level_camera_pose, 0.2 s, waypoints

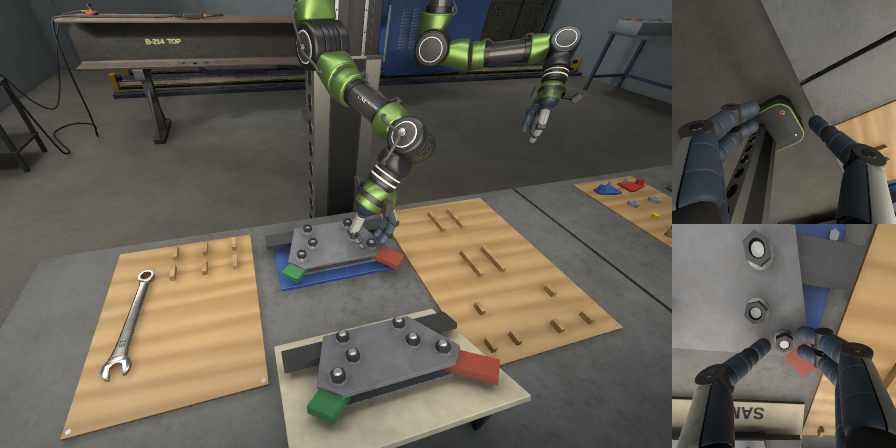R 99 480 534, 4 100 3, 87 -5 48, 28, tips 0 -23 146, 12 22 146, -12 22 146. L 603 373 912, 0 100 1, -30 0 -95, 55, tips 0 37 146, 12 -35 146, -12 -36 146. Base. Camera 537, 2 63 77, 100 -4 0
R525620384504600503587495548028t500500500i500500500m500500500 L651593478500600501470500405055t500500500i500500500m500500500 B500500500

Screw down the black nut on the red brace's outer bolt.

R524620384501600503546496589028
